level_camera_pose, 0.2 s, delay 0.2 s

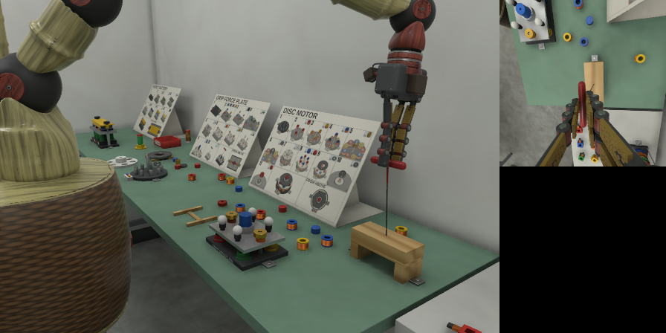R 274 209 772, -13 98 -14, 84 18 52, 11. Base. Camera 449, 0 28 96, 100 1 0
R569552443487598486584518552011 B500500500

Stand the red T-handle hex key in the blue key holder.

R563543445486598486583520552000
